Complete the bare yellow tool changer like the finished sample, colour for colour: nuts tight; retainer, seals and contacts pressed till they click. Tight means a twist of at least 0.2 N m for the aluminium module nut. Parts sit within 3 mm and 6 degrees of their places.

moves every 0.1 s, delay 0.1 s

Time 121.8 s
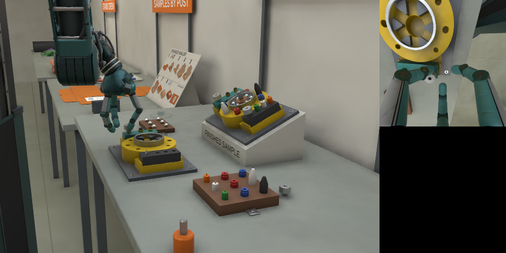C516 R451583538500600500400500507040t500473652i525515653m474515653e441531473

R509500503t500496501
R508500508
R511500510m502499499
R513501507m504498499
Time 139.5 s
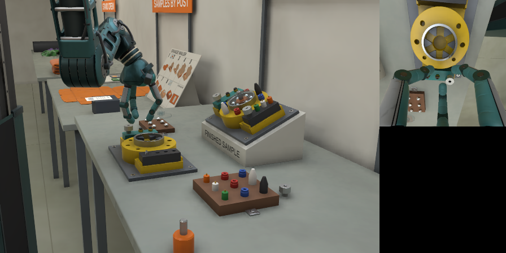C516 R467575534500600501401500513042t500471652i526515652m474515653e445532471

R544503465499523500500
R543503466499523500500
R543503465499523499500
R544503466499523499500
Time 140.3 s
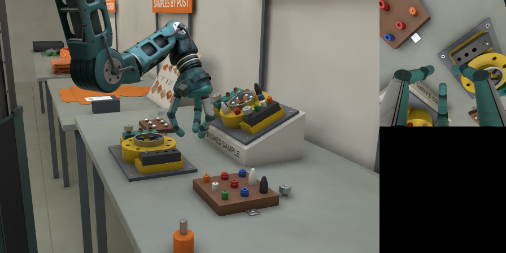C516 R505577503499600500433499574042t500471652i526515652m474515653e454533465

R545502466499523499500
R545502466499523499500
R544502467500523499500
R544502466500523499500
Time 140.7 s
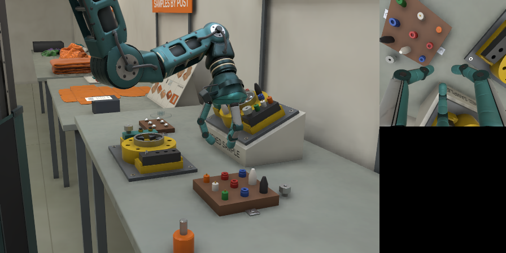C516 R524578488499600500462500592042t500470652i526515652m474515653e464530467

R545503466499523500500
R543505466499522500500
R540508468499520499500
R532511474499517499500
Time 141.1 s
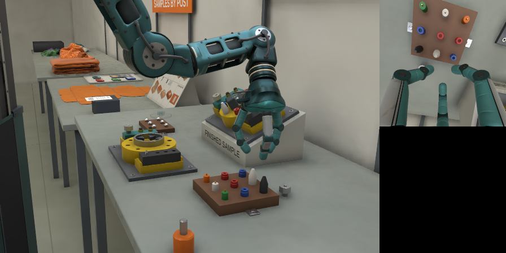C516 R543580473499600500495500600042t500470652i526515652m474515653e481524466

R524514480500513499500
R513515488500507499500
R505514496
R501509500
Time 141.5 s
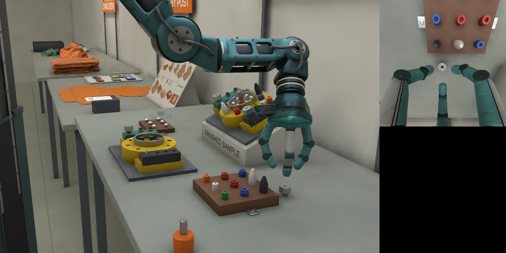C516 R553586464499600500515500599042t500470652i525515652m474515653e493517465

hold
R499500501500501500500
hold
R500500500500500500500
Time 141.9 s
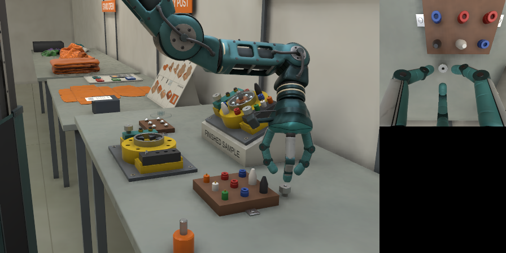C516 R554588464500600500516500599042t500470652i525515652m474515653e494516465

hold
hold
R500511500
R501521500
R501521500
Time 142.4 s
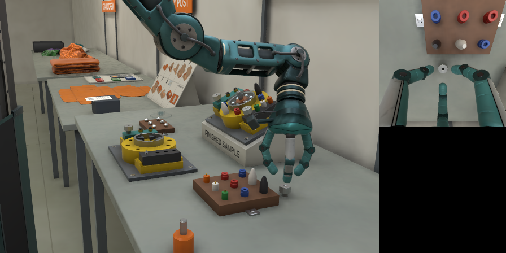C516 R554590464500600500515500599042t500470652i525515652m474515653e495515465

R500516500t500502500i498499500m503498500
R500509500t500505500i496497500m505497500
R500503500
Rt500505500i496497500m505497500
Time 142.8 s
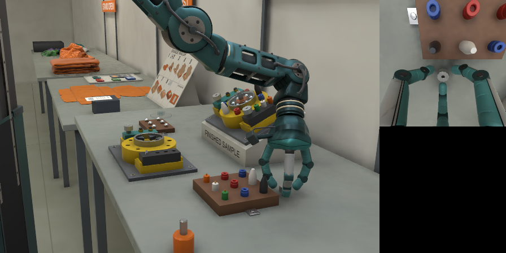C516 R554597464500600500516500599038t500472652i524514653m477514653e499512466

R500500500t500505500i496497500m505497500
Rt500505500i496497500m505497500
Rt500505500i496497500m505497500
Rt500505500i495497500m505497500
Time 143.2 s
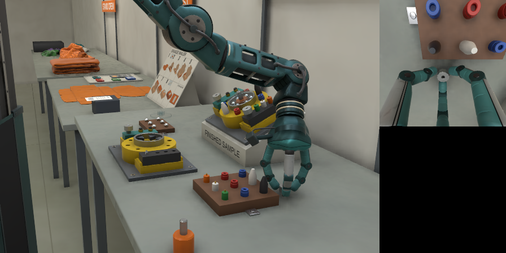C516 R554597464500600500516500599026t500479652i519511653m482510653e499512466

Rt500505500i498499500m505497500
Rt500503499i495497498m505497498
Rt500508496i488493493m512493493
Rt500513493i481489489m518489488
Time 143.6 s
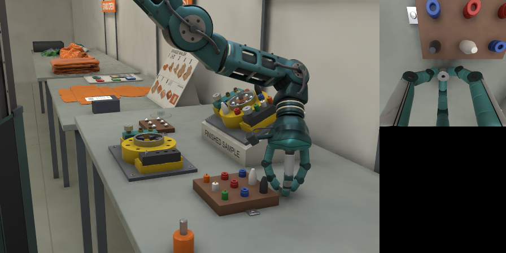C516 R554597464500600500516500599021t500481653i517510653m485509654e499512466

Rt500514492i480489488m519489487
R500499500m518490489
R500491500
R500481500t500513494
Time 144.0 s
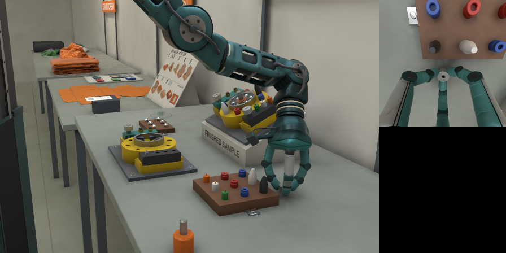C516 R554597464500600500516500599018t500483651i517510652m486508652e499512466

R499469500
R499459500
R499452500500499499500
R499450500500497498500
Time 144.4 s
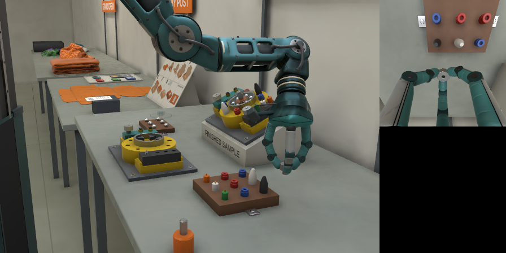C516 R554582464500600500515500599018t500483652i517510652m486508652e493517465

R499455500500494493500
R499462500500490489500
R498469500499490489500
R499474500498493491500
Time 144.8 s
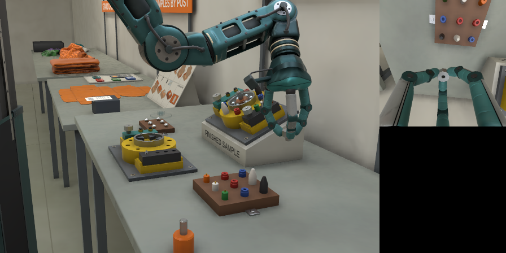C516 R554563465513599501505499600018t500483652i517510652m486508652e487521464

R500481500498495494500
R501487500498497496500
hold
R500499500
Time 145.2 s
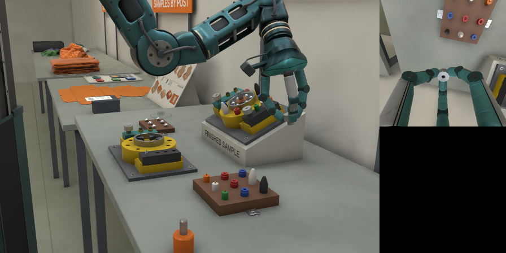C516 R554556464521598499498501600018t500483652i517510652m486508652e483524464

hold
hold
B499500503
B497500511
R500500500500499500500 B493500523
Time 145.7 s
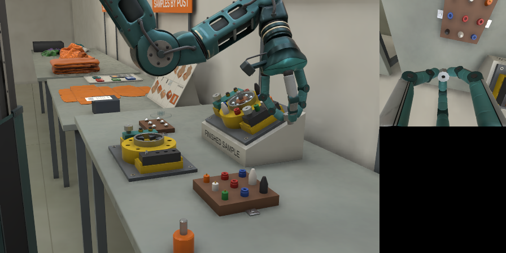C516 R554556465521598499498501600018t500483652i517510652m486508652e483524464

R499499501 B489500535
Ri481488488m518491489 B486499547
Rm518491489 B484499557
Rm518491490 B481499563
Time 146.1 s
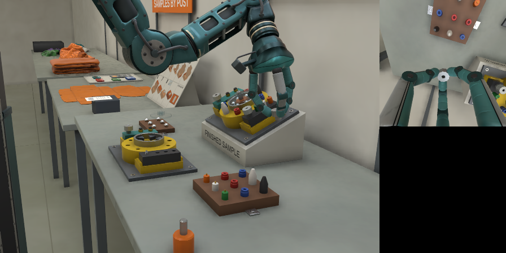C516 R548556477521598501487501599018t500483652i517510652m486508652e477524470

R500500501m518491490 B479499569
Rm518491490 B478498574
Rm518491489 B477498577
Rm518491489 B477498576
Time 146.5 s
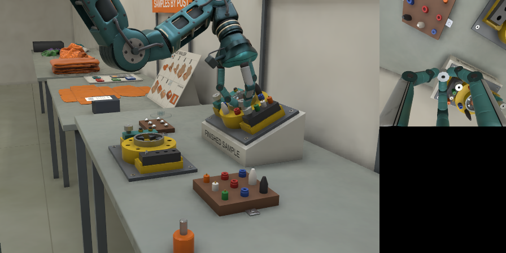C516 R530556502520598506467501594018t500483652i517510652m486508652e463524479

Rm518491489 B477498574
Rm518491489 B478498572
Rm518491490 B480499567
Rm518491490 B482499560
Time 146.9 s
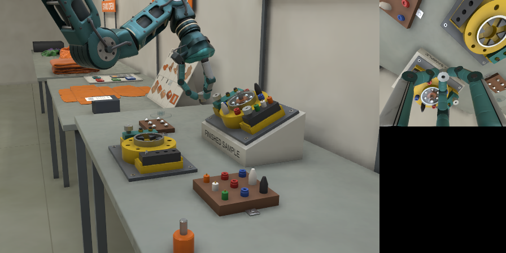C516 R506556524519598510447502585018t500483652i516510652m486508652e445523486

Rm518491490 B485499551
R501500499m518491489 B488499542
Rm519491489 B491499530
Rm519492489 B494499519
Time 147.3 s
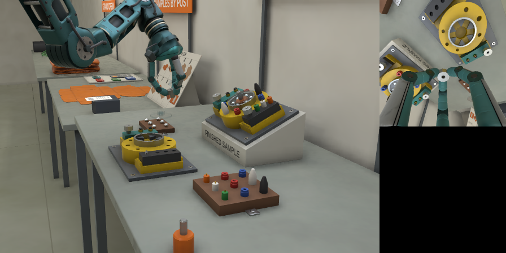C516 R486556535517598513434502575018t500483652i516510652m486508652e433524489

R502501500m519492489 B498500509
R502501499m519492490 B500500512
R502500500m519492490 B500500527
R500500501m519492489 B500500545
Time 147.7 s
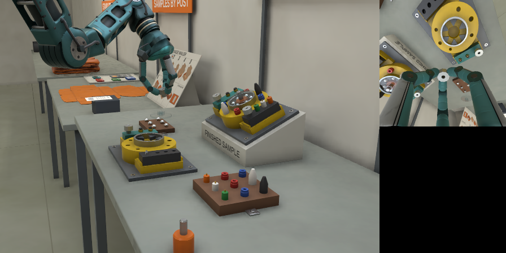C516 R481556538516598514431501572018t500483652i516510652m486508652e429524489

Rm519492489 B500500558
R497500501m519492489 B500499565
Rm519492489 B500499565
Rm519492489 B501499559
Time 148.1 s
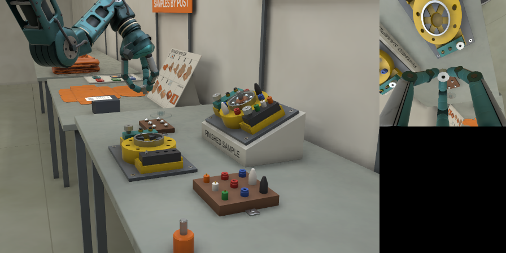C516 R464556551514598516420501560018t500483652i516510652m486508652e421524494

Rm519492489 B501499547
Rm519492489 B500499531
Rm519492489 B500499513
R501499499m519492489
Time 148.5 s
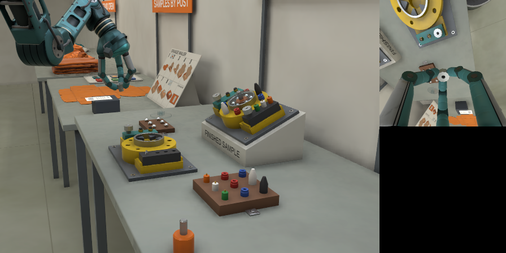C516 R447556560511598518412502548018t500483652i516510652m486508652e413524498

Rt501512494m519492489
Rm519492489
Rm519492489
Rm519492489
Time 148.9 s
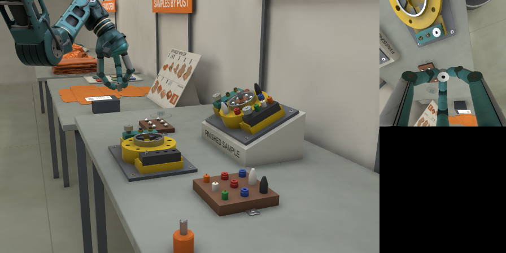C516 R447556560511598518412501547018t500483652i516509652m486508652e413524498

Rm519492489
Rm519492489
Rm519492489
Rm519492489
R501500499m519492489 B500500500
R504502492498498502500t501512494m519492489
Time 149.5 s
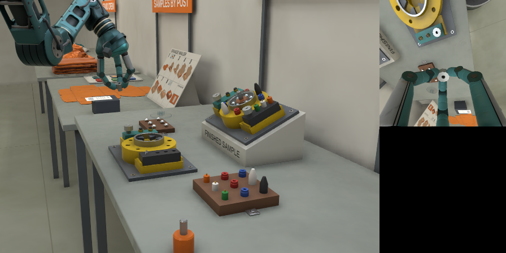C516 R448556560511598518412501548018t500483652i516509652m486508652e413524498

R508504482495496503500t501512494m519492489
R513507470492494505500t501512494m519492489
R519509460490491505500t501512494i481488488m519492489
R522511454491486504500t501512494m519492489
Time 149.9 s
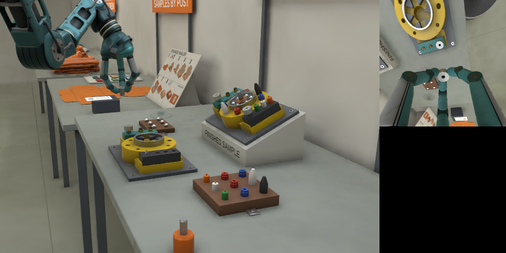C516 R452558550504599510409500541018t500483652i516509652m486508652e415525494

R522511451494482502500t501512494m519492489
R521512450496480501500t501512494m519492489
R521513449496481500500t501512494m519493489
R522513449498482500500t501512494m519493489
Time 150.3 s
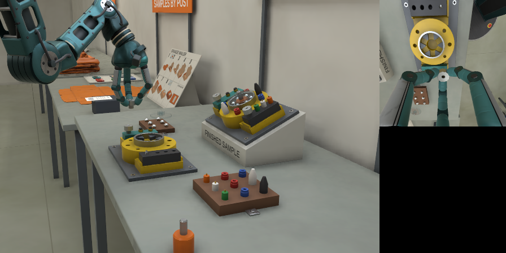C516 R461563528500600501401499515018t500483652i516509652m486508652e415531479

R522513450499483500500t501512494m519493489
R520515451500484499500t501512494m519493489
R518517454500486499500t501512494i481488488m519493489
R513520464500489499500t501512494i481488488m519493489
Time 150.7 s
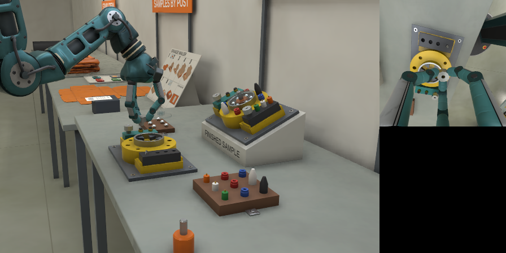C516 R470570507499600500400499490018t500483652i516509652m486508652e410534463

R509522475500492499500t501512494i481488488m519493490
R505520488t501512494i481488488m519493490
R502516496t501512494i481488488m519493490
R500509500t501512494i481488488m519493490
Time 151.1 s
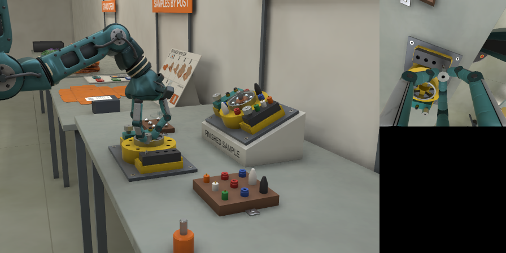C516 R474578498500600501402500481018t500483652i516509652m486508652e404534457

Rt501512494i481488488m519493490
Rt501512494i481488488m519493490
R500500500t501512494i481488488m519493490
Rt501512494i481488488m519493490
Rt501512494i481488488m519493490
Rt501512494i481488488m519493490
Rt501512494i481488488m519493490
Rt501512494i481488488m519493490
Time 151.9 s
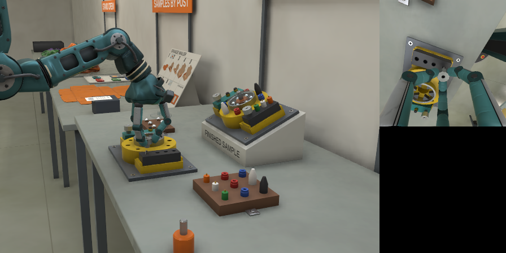C516 R474580498500600500402500481018t500483652i516509652m486508652e403534457

R499502499500499500500t501512494i481488488m519493490
R499504499t501512494i481488488m519493490
R500504499t501512494i481488488m519493490
R500504500t501512494i481488488m519493490
R500504500t501512494i481488488m519493490
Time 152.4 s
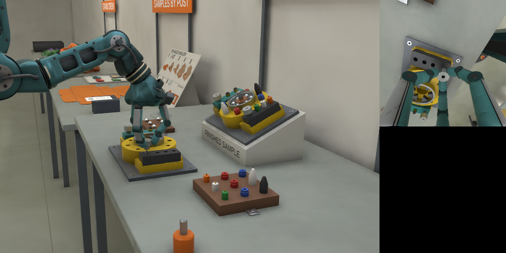C516 R474581497500600500402500480018t500483652i516509652m486508652e403534456

R500503500t501512494i481488488m519493490
R500503500t501512494i481488488m519493490
R500503500t501512494i481488488m519493490
R500504500t501512494i481488488m519493490
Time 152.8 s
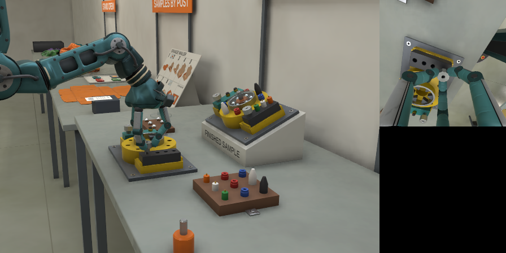C516 R474582497500600500402500480018t500483652i516509652m486508652e403534456

R501504500t501512494i481488488m519493490
R501500500t501512494i481488488m519493490
Rt501512495i481488489m519493490
Rt501512494i481488488m519493490
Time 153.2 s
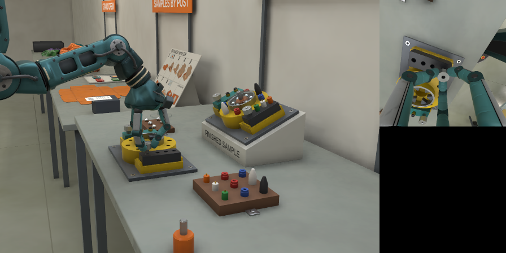C516 R473583498500600500402500480018t500483651i516509652m486508652e403534456

Rt501512495i481488489m519493490
Rt501512494i481488488m519493490
Rt501512494i481488488m519493490
Rt501512494i481488489m519494490
R501501499500511500500t501512494i481488489m519494490
R501501499500527500500t501512494m519494490
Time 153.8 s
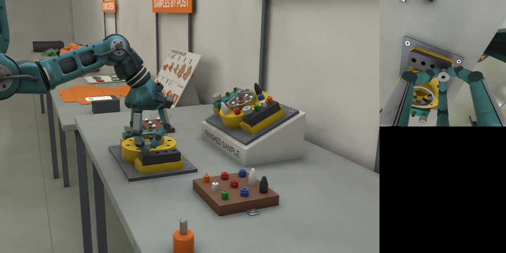C516 R473583498500600500402500480018t500483651i516510652m486508652e403534456

R501502499499537500500t501512495i481488489m519493490
R501502499499541500500t501512494m519494490
R501502499500542500500t501512495i481488489m519494490
R501502499500541501500t501512494m519494490
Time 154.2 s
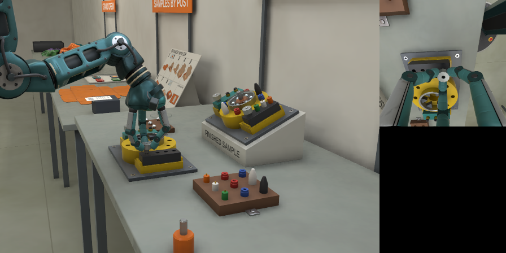C516 R473583497500600500404500528018t500483651i516509652m486508652e407534460

R500502499500541501500t501512494m519494490
R500502499499541501500t501512494m519494490
R500502499499530501500t501512494m519494490
R500501500499514500500t501512494m519494490
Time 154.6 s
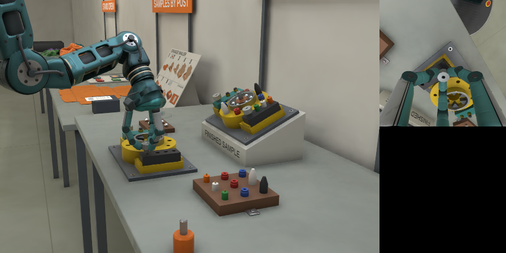C516 R474583497500600501438500578018t500483651i516510652m486508652e414533466

Rt501512494m519494490
Rt501512494m519494490
R500500500500500500500t501512494m519494490
R500499500t501512494m519494490
